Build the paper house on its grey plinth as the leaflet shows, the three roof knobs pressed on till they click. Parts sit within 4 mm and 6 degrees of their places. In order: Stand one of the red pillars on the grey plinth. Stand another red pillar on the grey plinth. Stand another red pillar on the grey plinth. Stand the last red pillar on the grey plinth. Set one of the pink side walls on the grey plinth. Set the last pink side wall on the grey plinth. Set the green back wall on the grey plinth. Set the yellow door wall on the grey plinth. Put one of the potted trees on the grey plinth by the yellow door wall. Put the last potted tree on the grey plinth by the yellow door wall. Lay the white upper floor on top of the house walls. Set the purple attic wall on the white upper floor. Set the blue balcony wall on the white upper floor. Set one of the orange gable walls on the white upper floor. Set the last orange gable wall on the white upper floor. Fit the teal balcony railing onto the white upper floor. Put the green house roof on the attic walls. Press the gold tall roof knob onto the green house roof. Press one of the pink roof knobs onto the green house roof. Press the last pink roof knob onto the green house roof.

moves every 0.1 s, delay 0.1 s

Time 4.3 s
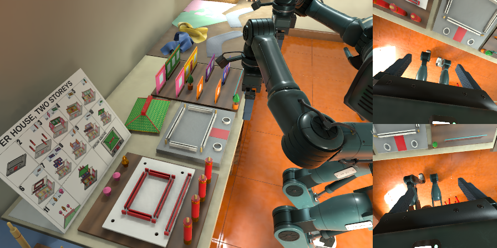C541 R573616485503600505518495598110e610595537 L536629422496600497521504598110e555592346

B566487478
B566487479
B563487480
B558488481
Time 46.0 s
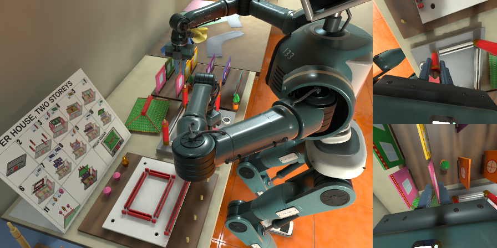C541 R494664519504600496595495470019e558601556 L507671427500600494435504576023e502609352

R500505500 L500494500
L500486500
L501473501
L500463501500500500540
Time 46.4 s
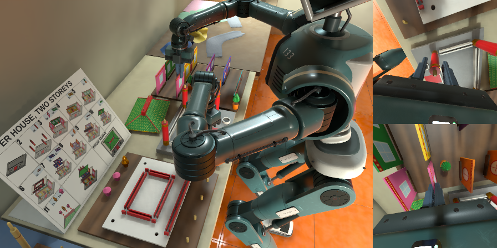C541 R494667519504600496595495470003e558603556 L507669426500600494435504576037e502608352

L497460498500499500540
L491465491500497500540
L481480480500493500540
L472494469500490500540e518497471
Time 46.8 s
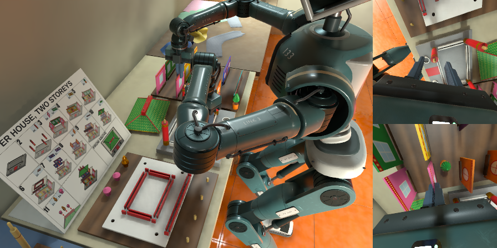C541 R494667519504600496595495470003e558603556 L505653425499600494434504575056e503601350

L468504464500488500540e521501468
L467507463500487500536
L466509461500487500500
L465508459500487500500
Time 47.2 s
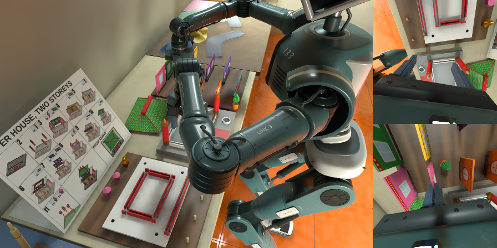C541 R494667519504600496595495470003e558603556 L493653410501600495422504563092e511602337

L464509458500487500500
L465511460499488500500
L466515462499488500500
L469518465500488500500
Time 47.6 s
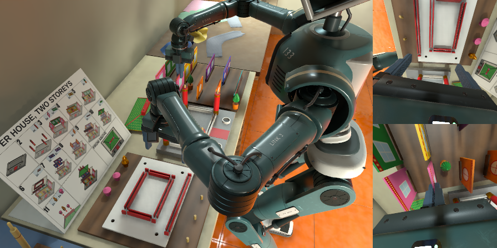C541 R494667519504600496595495470003e558603556 L478657392502600495412504547110e519604329

L476525471500490501500
L484530478500493501500
L491526488
L497519496
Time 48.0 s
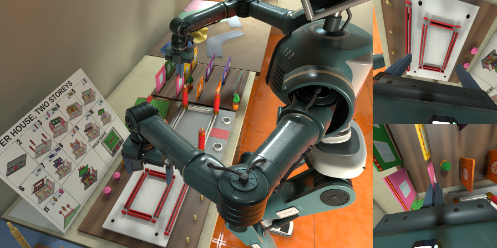C541 R494667519504600496595495470003e558603556 L468667379503600496406504534110e522607326

L500512500
L501507501
L501503500
L501502500
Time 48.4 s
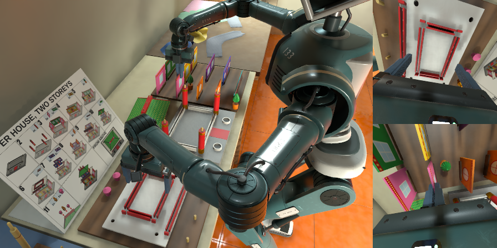C541 R494667519504600496595495470003e558603556 L467673378502600496406504533110e523608326

hold
hold
hold
R500494501
R499484500
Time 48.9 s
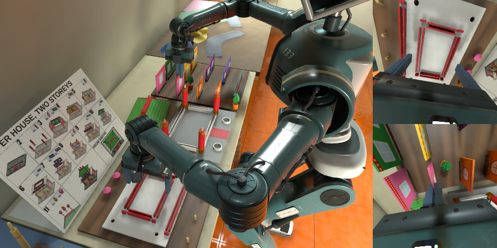C541 R494667519504600496595495470003e558603556 L467674378502600495406504533110e523608326

R500469498500499500500
R500456493500497500500
R502450485500493500500
R503450476500488499500
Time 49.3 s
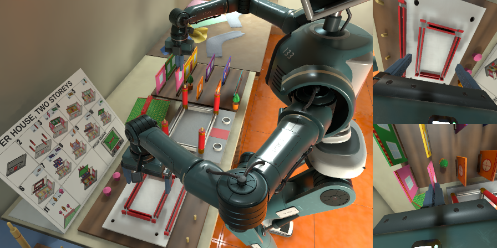C541 R494655518503600496596496472003e559598556 L467674378502600495406504533110e523608326

R503458468501484499500
R502467464501482500500
R502476463500481500500
R503481463499480500500
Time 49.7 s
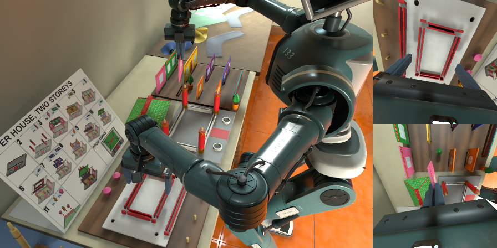C541 R496638507504600498600495493003e554590550 L467674378502600495406504533110e523608326

R503487464500480500500
R503490465500480500500
R502493464500481499500
R501495463500481499500
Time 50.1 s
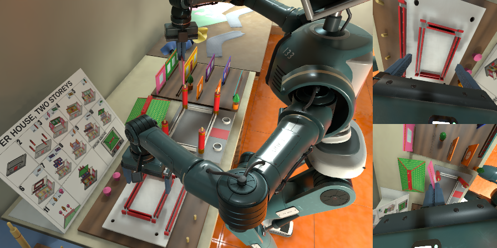C541 R497631492505600499597495522003e549587543 L467674378502600495406504533110e523608326

R501497463500481500500
R502498463499480501500
R503499463499480500500
R503499462500481500500
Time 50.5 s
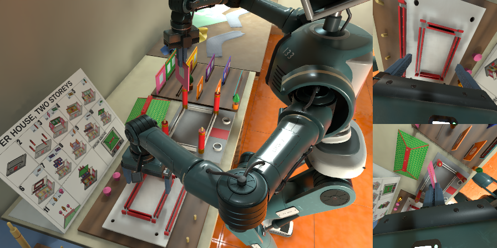C541 R498629477505600501587495549003e542586534 L467674378502600495406504533110e523608326

R502499462500481500500e488496473
R502499463500480500500e489496473 Le499496500
R501501464500480500500
R501503463499481500500
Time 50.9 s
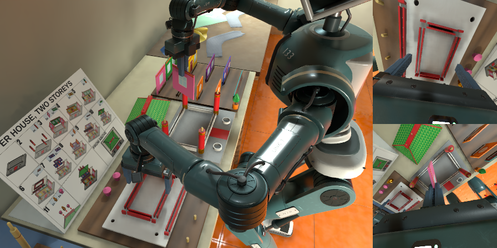C541 R499629463505600502569495572003e537585523 L468674378503600495406504533110e523608326

R501504462499481500500
R501505462500481500500
R502508465500482501500
R503512469500484501500
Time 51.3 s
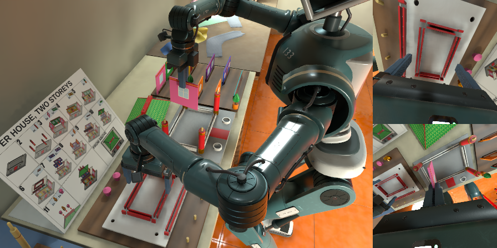C541 R499630447505600503546495588003e533586510 L467674378502600495406504533110e523607326

R503519480500489500500
R502528490500494500500
R501539497
R500546499
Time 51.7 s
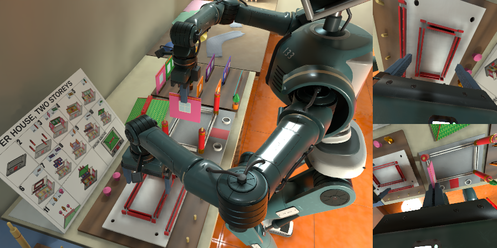C541 R499638439504600504531495595003e531590503 L467674378502600495406504533110e523607326

R500540499
R500529499
R500517499
R500509499
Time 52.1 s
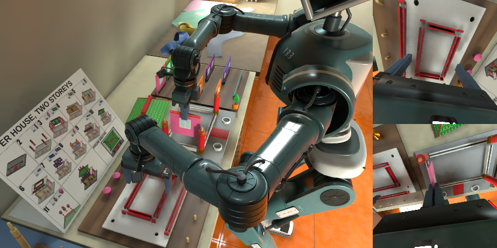C541 R499655438504600504530495595003e530598503 L467674378502600495406504533110e523607326

R499504500
R499502501
hold
hold
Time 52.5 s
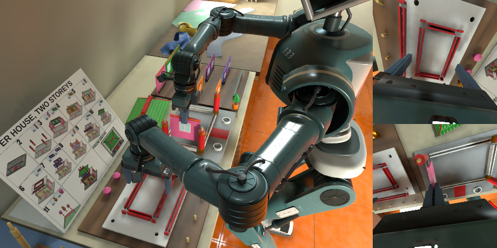C541 R499657438504600504530495595003e529599503 L467674378502600495406504533110e523607326

hold
R499501498501500499500
R497503494503500499500
R496506490506499498500
R495507487508500498500
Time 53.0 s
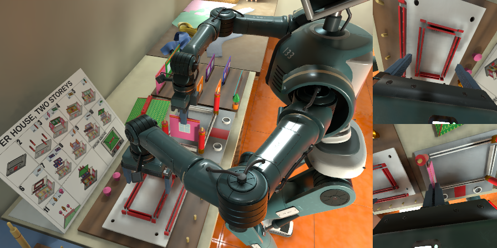C541 R499658437505600506530493595003e529600501 L467674378502600495406504533110e523607326

R496506489507500498500
R497504492504500499500
R498505497
R499507500
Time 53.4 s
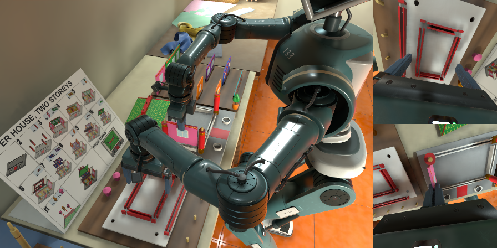C541 R497660433508599515529483594003e529600490 L467674378502600495406504533110e523607326

R500506499500500500500
R499504497
R499504496
R498504495
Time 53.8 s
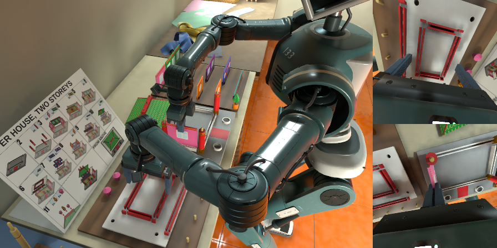C541 R497661432508598516529482594003e529601488 L467673378502600495406504533110e523607326

R498504494
hold
R500504500495500502500
R501504504492500503500
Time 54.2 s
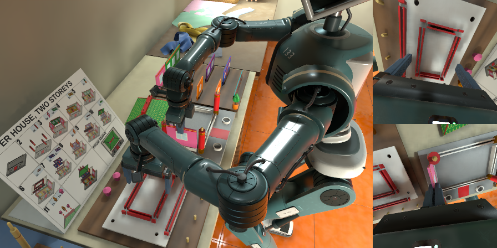C541 R496662431508598517529481594003e529602486 L467674378502600495406504533110e523607326

R502505506490500503500
R502505506491500502500
R502505505
R501504503498500501500
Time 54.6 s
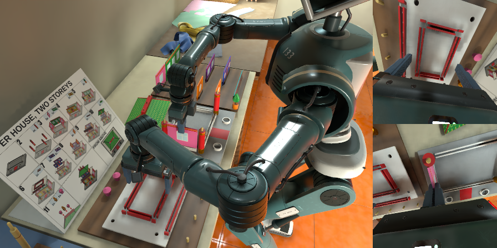C541 R497664434505600506530493595003e529603496 L467674378502600496406504533110e523607326

R500503501
hold
hold
R500502500500500500514
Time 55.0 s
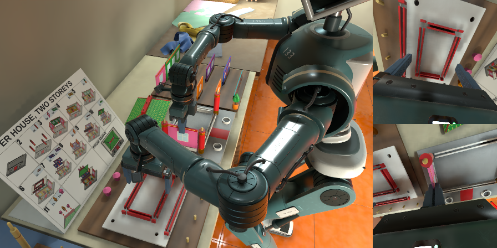C541 R497665434504600504530495595003e529604498 L467673378502600495406504533110e523607326

R500502500500500500506
hold
hold
hold
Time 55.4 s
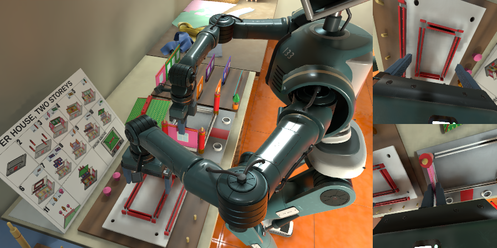C541 R497665434505600504530495595007e529604498 L467674378502600495406504533110e523607326

hold
R500496501500500500523
R500489501
R500478503500501500500
R499466505500502500500
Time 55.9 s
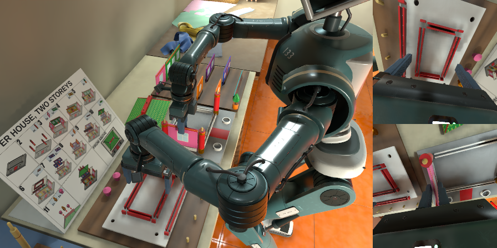C541 R497663434504600504530495595020e529603499 L467674378502600495406504533110e523607326

R497464513500506500500
R494470524500512500500
R491482534500517500500
R489493540500519500500
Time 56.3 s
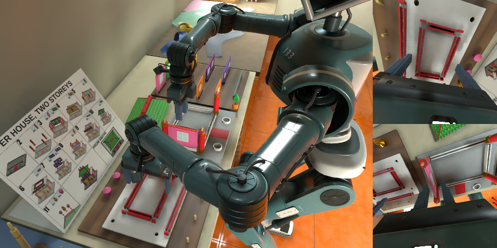C541 R496650440504600503539495592030e530596504 L467674378502600496406504533110e523607326

R489500542500519500500
R488500542500519500500
R488499542500519499500
R489500541501519499500
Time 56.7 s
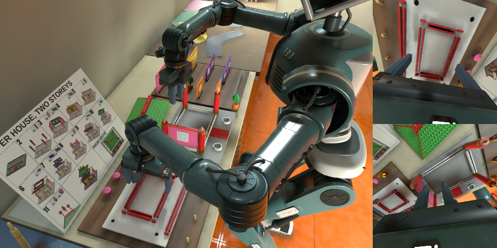C541 R492648456505600502563496578030e533595516 L467674378502600496406504533110e523607326

R489501541501520500500
R489501541500520500500
R488501542500519500500
R488500542500519500500
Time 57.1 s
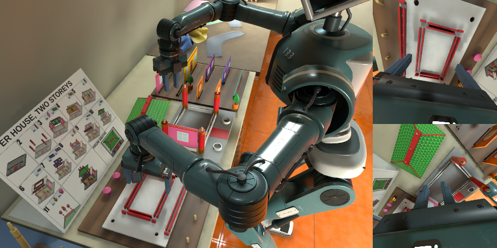C541 R488648473506600500582495557030e536595527 L467674378502600496406504533110e523607326

R488500542500519500500
R490501542500519500500
R491502543501519500500
R490501544501520500500
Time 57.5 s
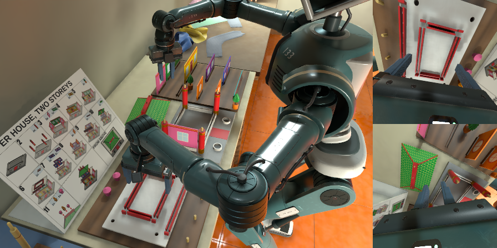C541 R483648490506600498595495532030e540596534 L467674378502600496406504533110e523607326

R489500543500520500500
R489499541500519500500
R490500540500519500500
R490501541501519501500
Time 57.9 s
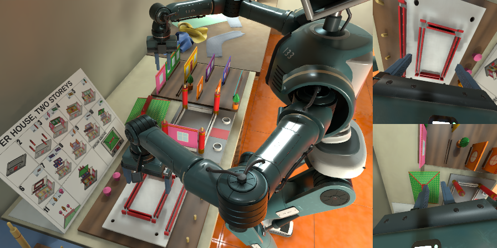C541 R478648507506600497600495504030e543596539 L467674378502600495406504533110e523607326

R490506540501518501500
R489512536500517500500
R491518527500513500500
R495521515500507500500
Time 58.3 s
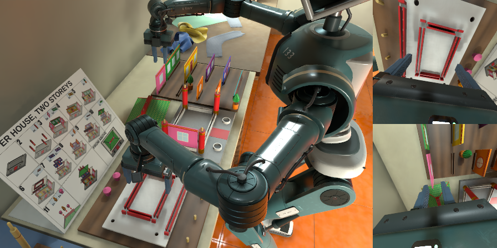C541 R474651523504600496597495477030e544598541 L467673378502600495406504533110e523607326

R498518507501503500500
R499512502
R500506499
R501503499
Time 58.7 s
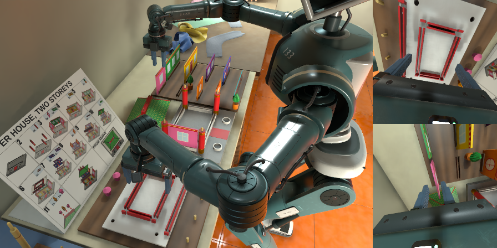C541 R472658527504600496595495470030e544602540 L467674378502600495406504533110e523607326

hold
hold
hold
R502503499
R502508499499500501489e503501504
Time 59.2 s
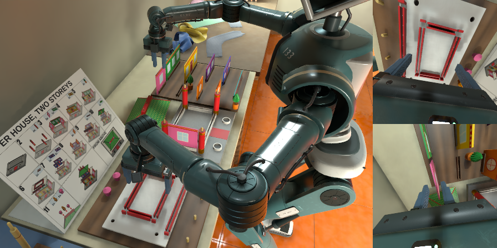C541 R472659526504600496595495470030e544602541 L467674378502600495406504533110e523607326

R502515500e501502503
R501518500e499507501
R500516500
R499511500
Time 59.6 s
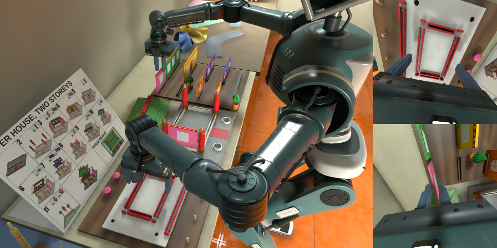C541 R473664526504600496595495470019e545603542 L467673378502600496406504533110e523607326

R500505500
hold
hold
R500500500500500500481
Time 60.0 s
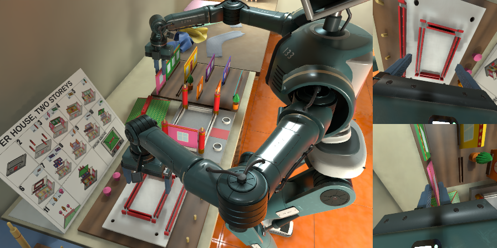C541 R473667526503600496595495470019e545605542 L467674378502600495406504533110e523607326

hold
hold
hold
hold
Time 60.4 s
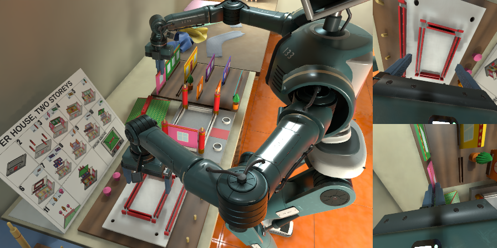C541 R473667526503600496595495470004e545605542 L467674378502600495406504533110e523607326

hold
R499494499
R500487498500499500500
R503479495500495500500
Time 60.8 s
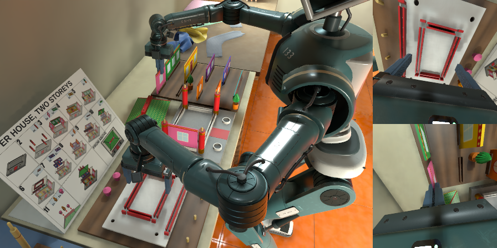C541 R473666526503600496595495470003e544605542 L467674378502600495406504533110e523607326

R508475492500491500500
R515475488500486499500
R519478487500483499500
R520482485500481500500
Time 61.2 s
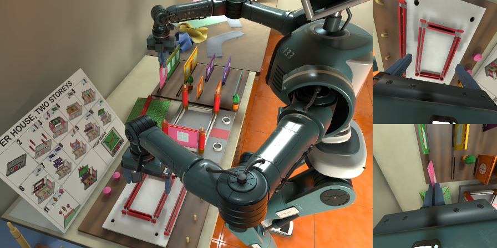C541 R478656523504600497599495486003e547600544 L467674378502600496406504533110e523607326

R519484484500481500500
R519485483500481499500
R519486483500481499500
R518487483500481500500
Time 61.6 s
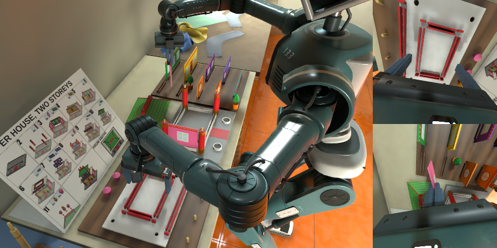C541 R486649517505600498599495513003e551596548 L467674378502600496406504533110e523607326

R517488482500481500500
R517489482500481499500
R517489482500481499500
R518489483499481500500
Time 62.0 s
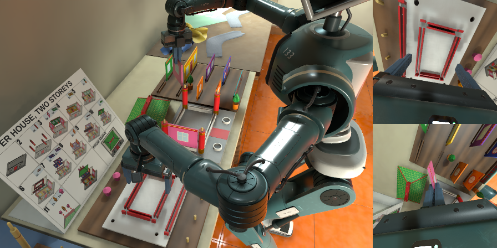C541 R494644510505600500591495540003e553594550 L467674378502600496406504533110e523607326

R519489484500481500500
R519489484500482499500e503493501
R517488482500482499500e503490500
R517489482500481500500e502493500
